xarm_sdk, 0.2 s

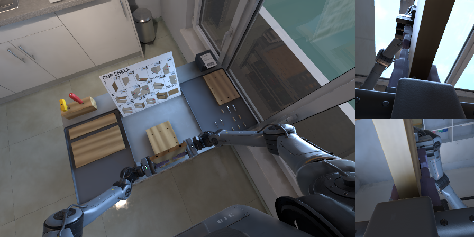R 293 -35 120, 0 100 -1, -100 0 1, 20. L 293 10 123, 0 -100 2, 100 0 -1, 20. Base. Camera 209 -21 960, 30 -13 -94, -40 -92 0
right.set_servo_cartesian([293.2, -34.8, 119.9, 150.2, 89.2, -119.5])
right.set_gripper_position(183)
left.set_servo_cartesian([293.0, 10.0, 122.9, -27.8, 89.0, -117.7])
left.set_gripper_position(183)
base.move(0.0, 0.0, 0.0)

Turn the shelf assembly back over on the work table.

right.set_servo_cartesian([293.1, -34.8, 113.1, 190.7, 88.4, -79.6])
right.set_gripper_position(3)
left.set_servo_cartesian([292.2, 10.4, 113.9, 37.1, 88.9, -53.3])
left.set_gripper_position(0)
base.move(0.2, 0.0, 0.0)
